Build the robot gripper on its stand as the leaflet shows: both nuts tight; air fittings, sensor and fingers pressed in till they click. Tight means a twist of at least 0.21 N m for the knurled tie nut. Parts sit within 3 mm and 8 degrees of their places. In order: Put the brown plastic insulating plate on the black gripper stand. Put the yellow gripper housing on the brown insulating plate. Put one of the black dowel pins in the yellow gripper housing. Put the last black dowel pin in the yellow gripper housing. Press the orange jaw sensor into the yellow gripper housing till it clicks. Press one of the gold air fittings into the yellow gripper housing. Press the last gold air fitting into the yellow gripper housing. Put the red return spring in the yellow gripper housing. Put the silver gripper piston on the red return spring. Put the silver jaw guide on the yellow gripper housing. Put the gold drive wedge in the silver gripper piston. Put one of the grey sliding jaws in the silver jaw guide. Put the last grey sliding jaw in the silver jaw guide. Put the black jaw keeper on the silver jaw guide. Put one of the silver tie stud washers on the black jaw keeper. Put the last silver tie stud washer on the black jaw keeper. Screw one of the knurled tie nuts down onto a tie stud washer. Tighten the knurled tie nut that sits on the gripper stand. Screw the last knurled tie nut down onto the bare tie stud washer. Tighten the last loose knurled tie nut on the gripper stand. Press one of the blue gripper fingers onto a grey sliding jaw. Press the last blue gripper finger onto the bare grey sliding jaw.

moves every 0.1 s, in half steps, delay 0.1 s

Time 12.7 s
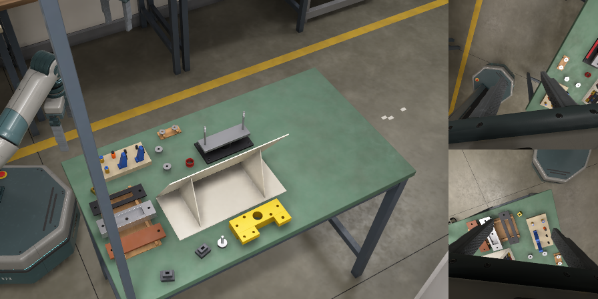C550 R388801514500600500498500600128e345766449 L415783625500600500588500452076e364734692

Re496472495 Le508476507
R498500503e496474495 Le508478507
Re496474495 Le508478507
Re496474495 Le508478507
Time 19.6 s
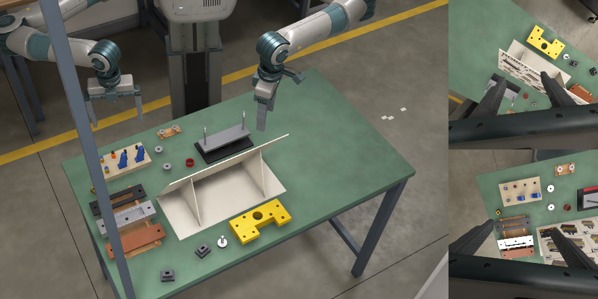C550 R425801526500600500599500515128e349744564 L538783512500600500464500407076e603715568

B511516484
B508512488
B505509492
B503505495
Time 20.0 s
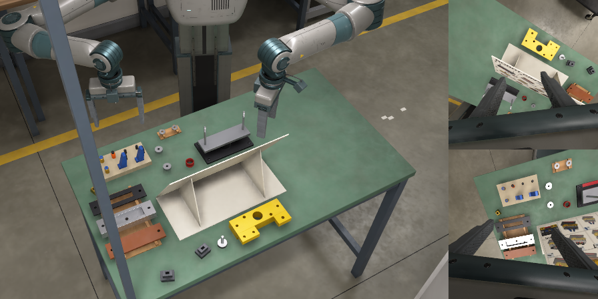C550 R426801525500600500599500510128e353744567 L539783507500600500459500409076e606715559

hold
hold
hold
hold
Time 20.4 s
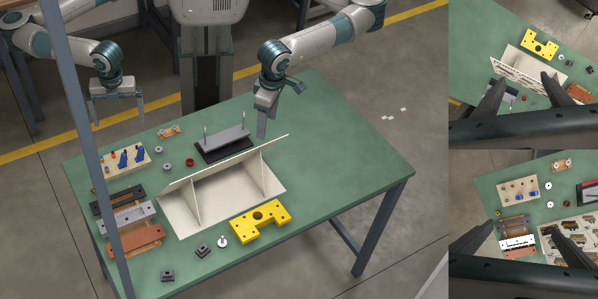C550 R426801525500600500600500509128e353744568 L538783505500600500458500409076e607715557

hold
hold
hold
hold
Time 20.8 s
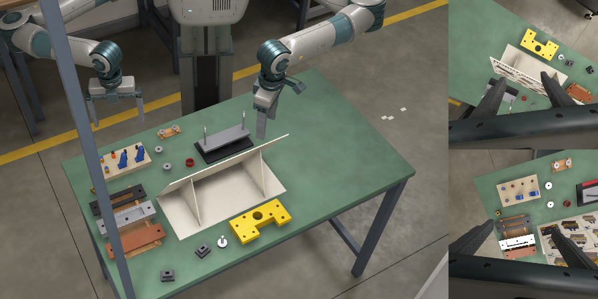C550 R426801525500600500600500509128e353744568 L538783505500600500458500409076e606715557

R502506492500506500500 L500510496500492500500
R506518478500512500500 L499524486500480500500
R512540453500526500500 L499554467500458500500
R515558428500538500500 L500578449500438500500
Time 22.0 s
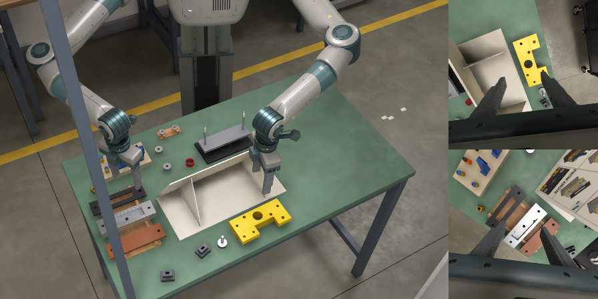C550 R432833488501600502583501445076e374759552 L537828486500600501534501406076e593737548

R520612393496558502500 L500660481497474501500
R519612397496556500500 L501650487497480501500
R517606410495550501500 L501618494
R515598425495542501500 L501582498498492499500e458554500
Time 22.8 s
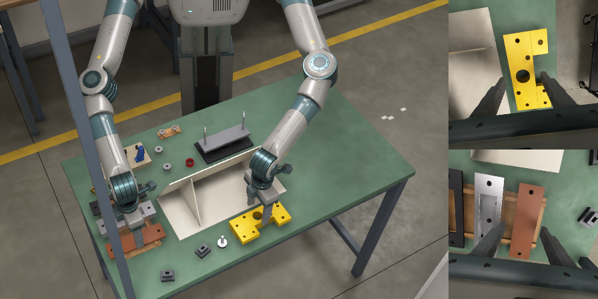C550 R437865461500600501546501411076e411773540 L537863482500600501550501413076e581761548

R500504500497502501500
hold
hold
hold
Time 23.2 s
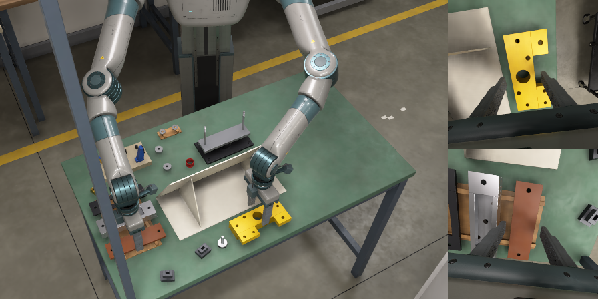C550 R437866460500600500545500411076e415774539 L537863482500600500549500413076e581761548

hold
L501498503
R501494505
R502492508 L499498502
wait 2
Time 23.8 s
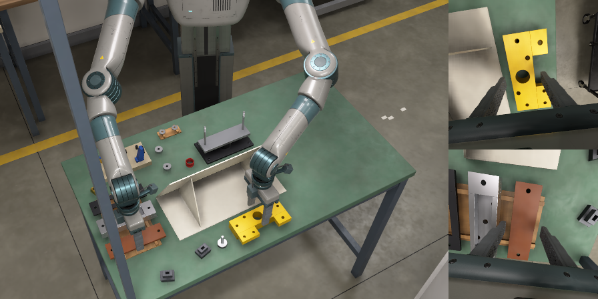C550 R438866460500600500545500411076e414774539 L537863482500600500549500413076e581761548

hold
hold
R500504504
R498512503
R498520503
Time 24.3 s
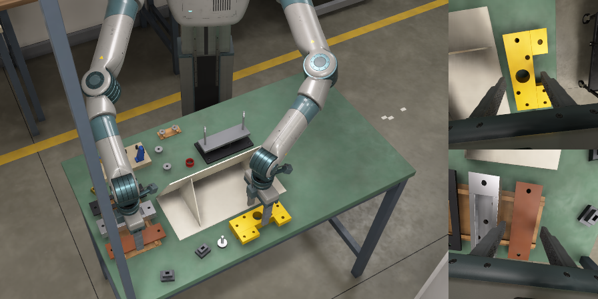C550 R438867460500600500545500411076e414774539 L537863482500600500549500413076e581762548

R500524504
R501520505
R500514504
hold
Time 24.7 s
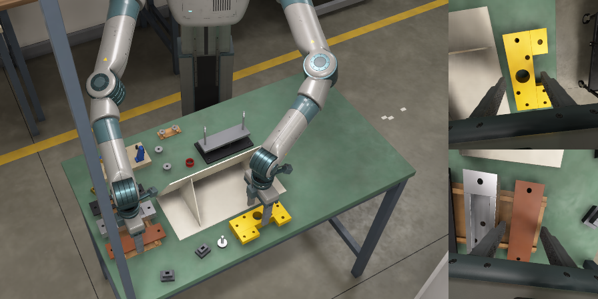C550 R437871460500600500545500411076e417776540 L537863482500600500549500413076e581762548

hold
hold
hold
R501496505500502500460
R501496505500502500460
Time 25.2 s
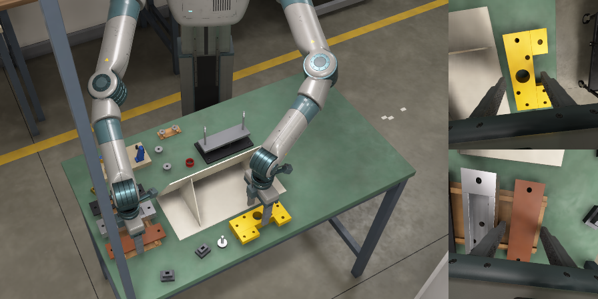C550 R437871460500600500545500411076e418776539 L537863482500600500549500413076e581762548

R501496505500500500460
R501496505498500499490
R501496505498500499490
R499496506500500500490
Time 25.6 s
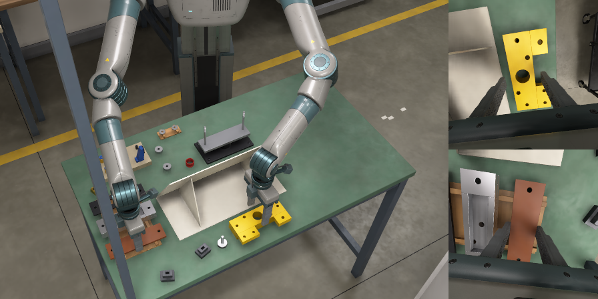C550 R437872460500600500544500410055e419776539 L537863482500600500549500413076e581762548

hold
hold
hold
hold
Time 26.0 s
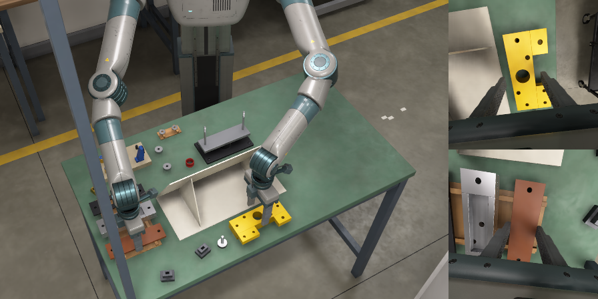C550 R437872460500600500544500410055e419776539 L537863482500600500549500413076e581762548

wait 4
R500494507
hold
hold
R500496507
hold
hold
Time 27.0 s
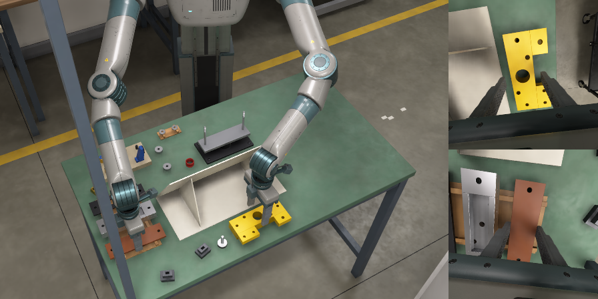C550 R437872460500600500544500410055e418776539 L537863482500600500549500413076e581762548

R500480507
R500462507
R500428504
R499406506
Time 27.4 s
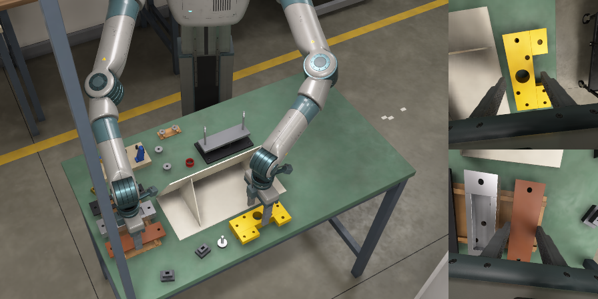C550 R437869460500600500544500410055e416776540 L537863482500600500549500413076e581762548

R501408505
R500428507
R501456505
hold
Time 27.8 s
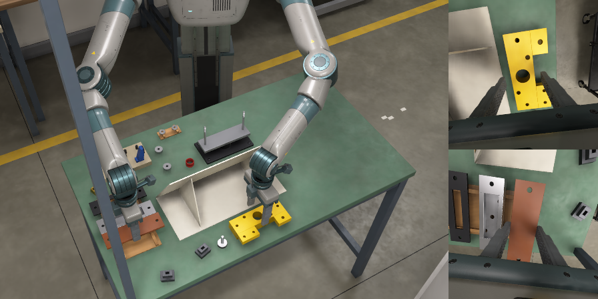C550 R437855461500600500544500410055e407770539 L537863482500600500549500413076e581762548

R501490503
hold
hold
hold
hold
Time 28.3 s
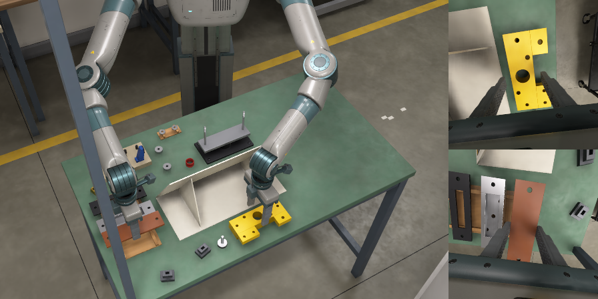C550 R437854461500600500544500410055e407768539 L537863482500600500549500413076e581762548

hold
R501496503
R502496501
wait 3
R503482507
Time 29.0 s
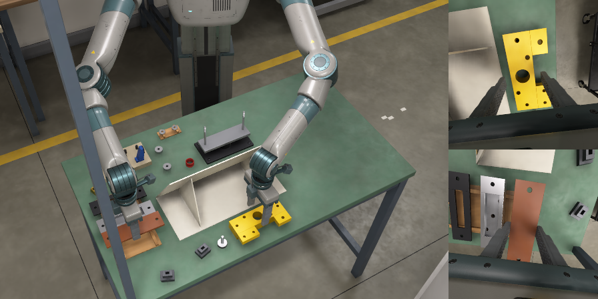C550 R437854460500600500544500410055e407768539 L537863482500600500549500413076e581762548

R504462509
R504426512
R507392516
R510362518
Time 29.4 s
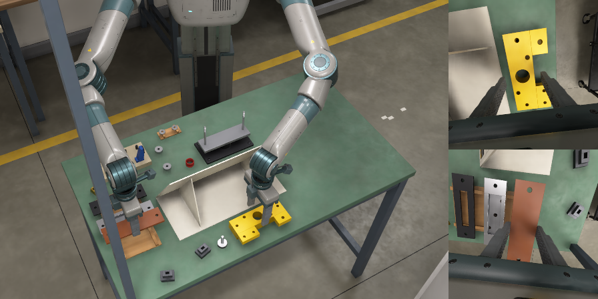C550 R438847461500600500544500410055e404766539 L537863482500600500549500413076e581762548

R511344521
R513336522
R513332524
R518334529
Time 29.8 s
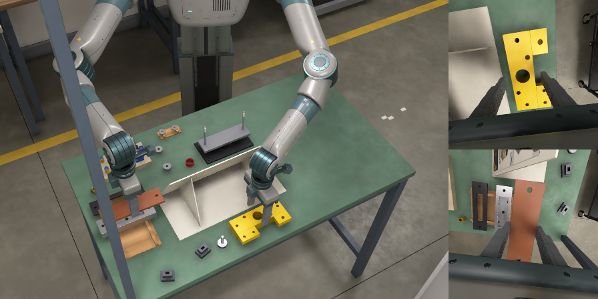C550 R439826463500600499544499410055e397756539 L537863482500600500549500413076e581762548

R525348540
R545402569
R566464600
R583516622501498498500
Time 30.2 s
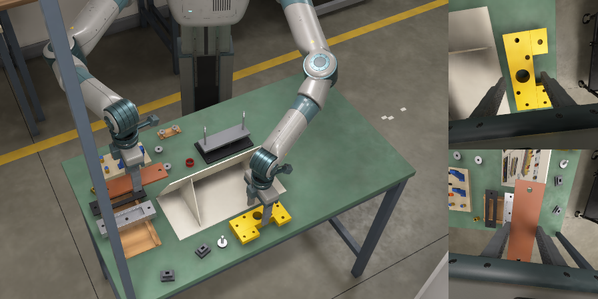C550 R443802469500600499544499410055e393745539 L537863482500600500549500413076e581762548

R589540632
R592548634503498499500e499552509
R593552637503498499500e511556504
R593552637
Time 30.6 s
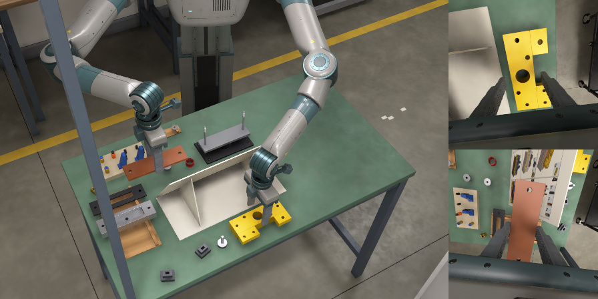C550 R458807492500600499545499411055e389750541 L537863482500600500549500413076e581762548

R593552637
R593552637503498499500
R593552637
R592552634
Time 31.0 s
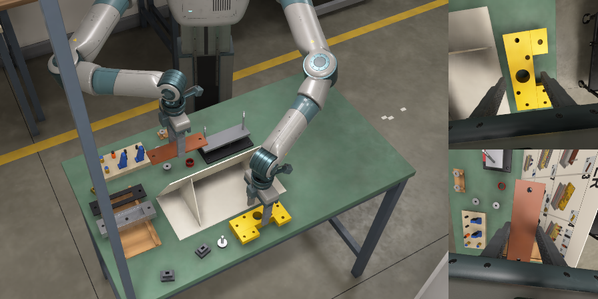C550 R473816513500600499546499411055e392758541 L537863482500600500549500413076e581762548

R591552636
R592550634501498498500
R592550634e583542489
R590550633e592530487
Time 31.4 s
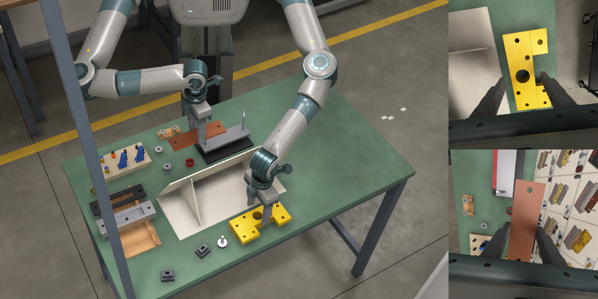C550 R488825535500600499546499411055e402767540 L537863482500600500549500413076e581762548

R589548632e598534491
R585546627
R576542618501498498500
R560532591
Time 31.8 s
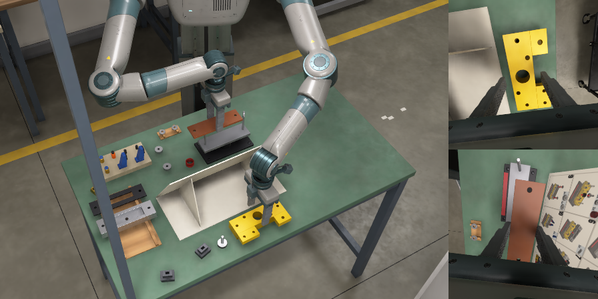C550 R502833556500600500547500412055e418774538 L537863482500600500549500413076e581762548

R540522566
R522512537
hold
hold
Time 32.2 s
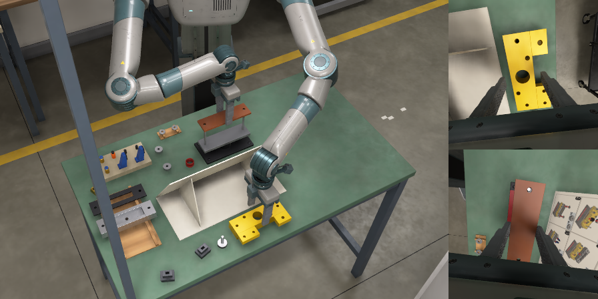C550 R509837566501600500547499412055e429780540 L537863482500600500549500413076e581762548

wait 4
R497498501
hold
hold
R499498502
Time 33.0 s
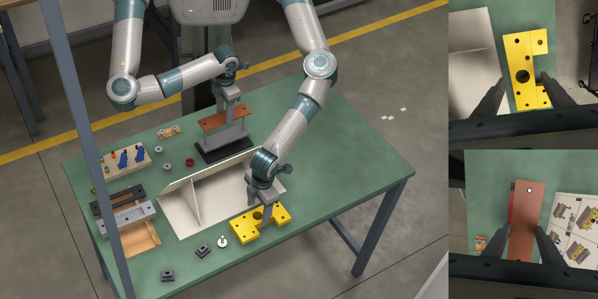C550 R509837566501600500547500412055e429780540 L537863482500600500549500413076e581762548

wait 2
R499498502499500502500
R500500500501500503500
R500504500
R501506503
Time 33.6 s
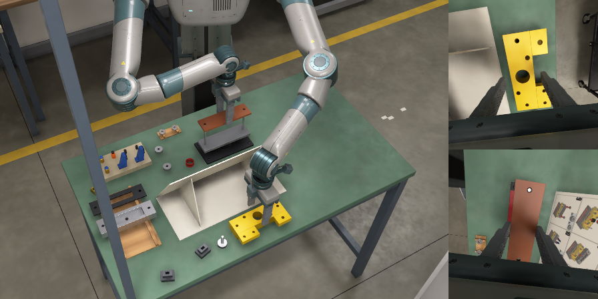C550 R509838566500600500547500412055e430780540 L537863482500600500549500413076e581762548

R500510504
R498512503
R499514502499500495500
R497516501497500489500
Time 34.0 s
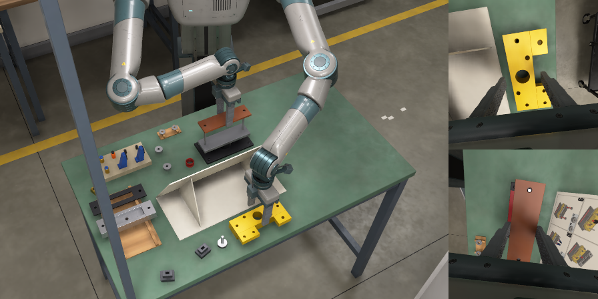C550 R509840566500600500547500412055e430781540 L537863482500600500549500413076e581762548

R496516502496500488500
R495516504496500488500
R497516505
R498518503
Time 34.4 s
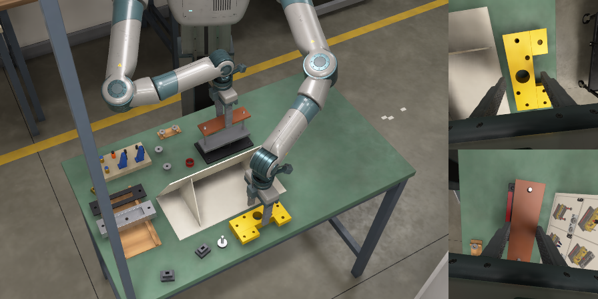C550 R509842566506600498547495412055e426783542 L537863482500600500549500413076e581762548

R498518503
R498518503
R499516502501500503500
R499512502502500504500
